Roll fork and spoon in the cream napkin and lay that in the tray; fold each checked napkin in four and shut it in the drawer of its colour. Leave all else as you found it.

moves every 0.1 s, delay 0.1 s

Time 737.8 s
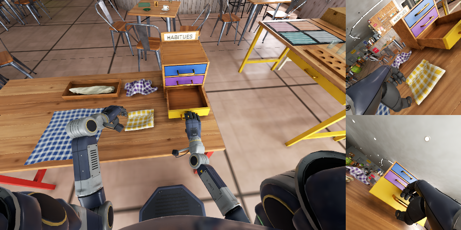C555 R516646348491553584494415553036t515521625i522572625m504572625r487573622l473575609e557625222 L432635340504598521485521403040t515481624i521425625m504425625r487424622l472422610e436630239 E494554

R502491484 Lt499500500i500500501r500501500l501501500
R501490484 Lt499500500i500501500
R501489487 Lt500501500m500501500
R501489492499501500500
R500489495497501500500 Lr500501500
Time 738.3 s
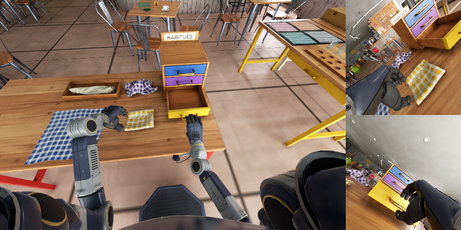C555 R517641341491553584494415553036t515521625i522572625m504572625r487573622l473575609e558622216 L432635340504598521485521403039t515480624i521426625m504426625r487425622l473423610e436630239 E494554

R500488497494502500500
R500487497492503500500
R500490498
Re503501501
Re516503506
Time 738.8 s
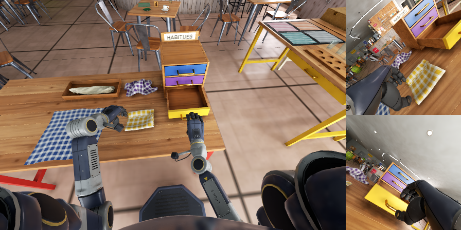C555 R517636340494561579496421561036t515521625i522572625m504572625r487573622l473575609e552620212 L432635340504598521485521403039t515480624i521426625m504426625r487425622l473423610e436630240 E494554

Re516502507
Re515502507
Re515502507
R500497499497501500500e506501504 Li500501500m500501500l500501500
R500492499492503500500
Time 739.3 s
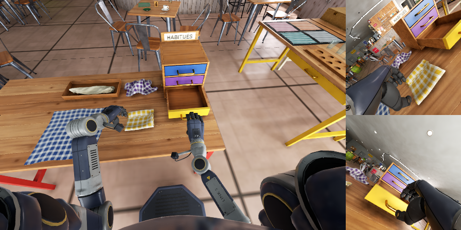C555 R517636340494561579496421561036t515521625i522572625m504572625r487573622l473575609e559621215 L432635340504598521485521403039t515480624i521426625m504426625r487425622l473423610e436629239 E494554

R500487499489504500500 Lt500498500r500501500
R498485500488504499500 Lt500493499i500502500m500501500
R497486500487504499500 Lt500498500i500500501m500500501l500501500
R497489499486503499500 Lt500501500m500501500
R497492499486502500500 Lt500503500i500501500r500501500
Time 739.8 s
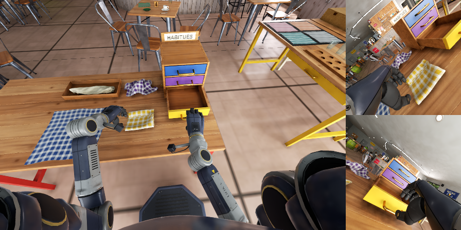C555 R516631339500577564501436577036t515521625i522572625m504572625r487573622l473575609e553624219 L432635340504598521485521403034t515477624i521427626m504427626r487426622l473424610e436630240 E494554

R497494499488502500500 Li500501499
R496496499489501500500
R494498499490500500500 L500500499
R491499500492499500500 L500501500
R487499501493498501500 L500501500499500500500
